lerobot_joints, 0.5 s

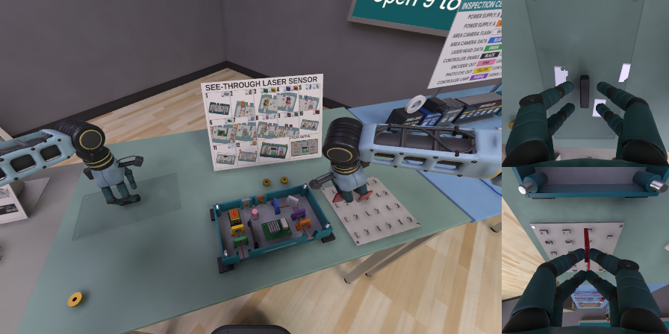R joints 103 49 -111 114 76 -95 48, 458 -269 103, 12 -42 -90, 96 27 1, 0, tips 19 -6 131, 19 10 131, -19 6 130, -19 -4 130. L joints 95 68 -107 93 91 -77 45, 484 381 51, 0 0 -100, -94 -34 0, 32, tips 18 24 131, 19 -24 131, -19 -24 131, -19 24 131. Torso joints 697. Base. Head 0 47. Camera 133 0 547, 68 0 -73, 0 -100 0
{"right_j1.pos": 103.5, "right_j2.pos": 49.3, "right_j3.pos": -111.3, "right_j4.pos": 113.8, "right_j5.pos": 76.0, "right_j6.pos": -95.4, "right_j7.pos": 48.2, "right_grip.pos": 0, "right_thumb_x.pos": 18.7, "right_thumb_y.pos": -6.0, "right_thumb_z.pos": 130.5, "right_index_x.pos": 18.6, "right_index_y.pos": 10.3, "right_index_z.pos": 130.9, "right_middle_x.pos": -18.6, "right_middle_y.pos": 6.2, "right_middle_z.pos": 130.1, "right_ring_x.pos": -18.6, "right_ring_y.pos": -4.2, "right_ring_z.pos": 130.4, "left_j1.pos": 94.8, "left_j2.pos": 67.5, "left_j3.pos": -106.9, "left_j4.pos": 92.8, "left_j5.pos": 91.1, "left_j6.pos": -77.5, "left_j7.pos": 44.5, "left_grip.pos": 28, "left_thumb_x.pos": 18.2, "left_thumb_y.pos": 23.7, "left_thumb_z.pos": 131.4, "left_index_x.pos": 18.6, "left_index_y.pos": -24.0, "left_index_z.pos": 131.1, "left_middle_x.pos": -18.6, "left_middle_y.pos": -24.0, "left_middle_z.pos": 130.9, "left_ring_x.pos": -18.6, "left_ring_y.pos": 24.3, "left_ring_z.pos": 130.9, "t1.pos": 697.5, "forward.pos": 0.0, "left.pos": 0.0, "turn_left.pos": 0.0, "pan.pos": 0.1, "tilt.pos": 47.0}

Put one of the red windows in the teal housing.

{"right_j1.pos": 104.9, "right_j2.pos": 31.8, "right_j3.pos": -104.5, "right_j4.pos": 118.7, "right_j5.pos": 88.8, "right_j6.pos": -102.4, "right_j7.pos": 69.1, "right_grip.pos": 0, "right_thumb_x.pos": 18.7, "right_thumb_y.pos": 6.5, "right_thumb_z.pos": 124.4, "right_index_x.pos": 18.6, "right_index_y.pos": -9.8, "right_index_z.pos": 120.5, "right_middle_x.pos": -18.6, "right_middle_y.pos": -11.2, "right_middle_z.pos": 120.4, "right_ring_x.pos": -18.6, "right_ring_y.pos": 14.9, "right_ring_z.pos": 119.0, "left_j1.pos": 94.7, "left_j2.pos": 67.5, "left_j3.pos": -106.9, "left_j4.pos": 92.7, "left_j5.pos": 91.1, "left_j6.pos": -77.3, "left_j7.pos": 44.5, "left_grip.pos": 28, "left_thumb_x.pos": 18.2, "left_thumb_y.pos": 23.7, "left_thumb_z.pos": 131.4, "left_index_x.pos": 18.6, "left_index_y.pos": -23.7, "left_index_z.pos": 131.0, "left_middle_x.pos": -18.6, "left_middle_y.pos": -24.1, "left_middle_z.pos": 130.9, "left_ring_x.pos": -18.6, "left_ring_y.pos": 24.4, "left_ring_z.pos": 130.8, "t1.pos": 698.6, "forward.pos": -0.2, "left.pos": 0.2, "turn_left.pos": 0.0, "pan.pos": 0.1, "tilt.pos": 47.0}
